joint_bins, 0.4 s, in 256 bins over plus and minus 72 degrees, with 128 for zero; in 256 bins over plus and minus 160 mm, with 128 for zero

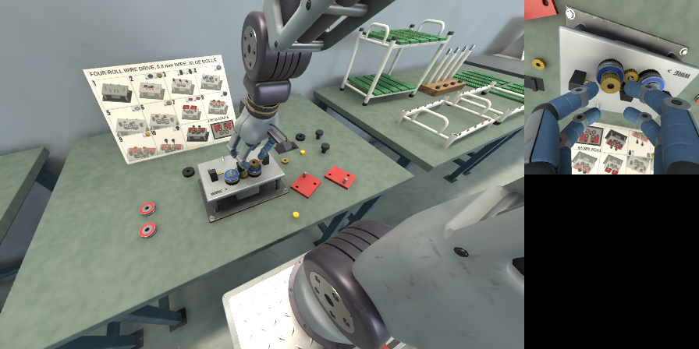R joints -5 -14 141 7 37 -108, 642 47 140, 28 9 -96, -31 95 0, 30, tips 18 -23 147, 18 23 147, -18 23 146, -18 -22 147. Torso joints 292. Base. Head -24 48. Camera 316 158 443, 61 -27 -74, -41 -91 0

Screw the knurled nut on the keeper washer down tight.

137 134 125 147 139 49 60 128 128 128 128 128 128 128 128 128 128 128 128 128 128 128 128 128 128
